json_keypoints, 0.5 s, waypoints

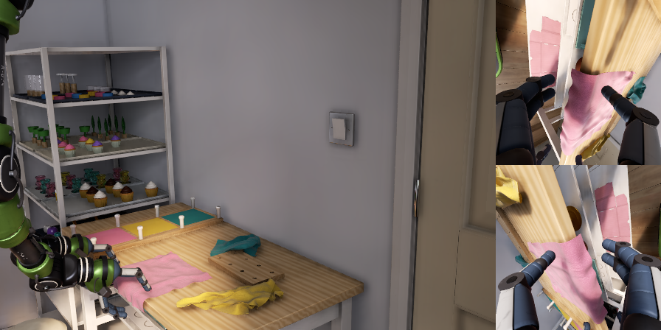R 320 -191 784, 64 -4 -76, -74 23 -63, 70, tips 0 -44 146, 12 43 147, -12 43 147. L 322 8 784, 64 -1 -77, 77 10 64, 70, tips 0 44 145, 12 -43 146, -12 -43 146. Base. Camera -134 -1303 1383, 59 78 -21, 80 -60 -3
{"right": {"points": [242.8, -185.4, 876.1, 353.1, -200.9, 812.8, 286.7, -180.5, 755.8], "thumb": [0.0, -44.0, 145.6], "index": [11.5, 43.0, 146.8], "middle": [-11.5, 42.9, 146.6]}, "left": {"points": [245.3, 9.7, 876.1, 356.4, 13.0, 812.4, 287.7, 4.0, 755.4], "thumb": [0.0, 44.1, 145.4], "index": [11.5, -42.6, 146.2], "middle": [-11.5, -42.8, 146.4]}, "base": [0.0, 0.0, 0.000]}

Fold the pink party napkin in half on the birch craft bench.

{"right": {"points": [245.0, -178.5, 866.9, 349.9, -192.3, 799.0, 294.4, -175.2, 751.3], "thumb": [0.0, -33.2, 144.5], "index": [11.5, 34.8, 146.3], "middle": [-11.5, 34.8, 146.1]}, "left": {"points": [245.9, 8.7, 865.1, 350.3, 11.6, 796.0, 295.6, 4.8, 750.2], "thumb": [0.0, 36.4, 144.9], "index": [11.5, -36.3, 146.2], "middle": [-11.5, -36.5, 146.4]}, "base": [-0.1, 0.0, 0.000]}
